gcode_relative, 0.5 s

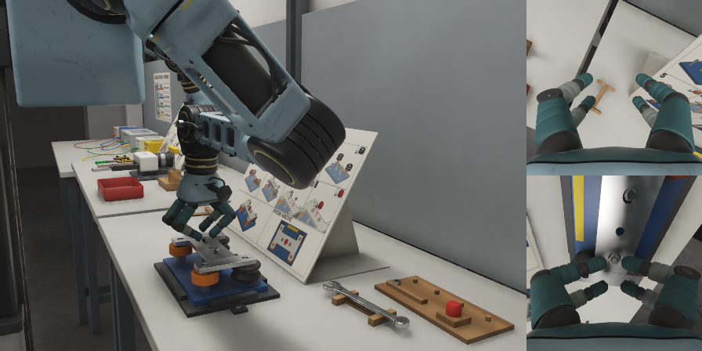R 241 82 64, -2 8 -100, -98 -22 0, 15, tips 19 -16 109, 19 16 109, -19 16 109, -19 -16 109. L 397 429 224, 42 20 -88, 42 -91 0, 56, tips 19 36 131, 19 -36 131, -19 -36 131, -19 36 131. Base. Camera -11 -735 353, 42 89 -19, 90 -43 0

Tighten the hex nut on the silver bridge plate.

T1 G91 G1 X-11.7 Y-17.2 Z-1.2 A0.1 B-0.1 C61.7 S15.6
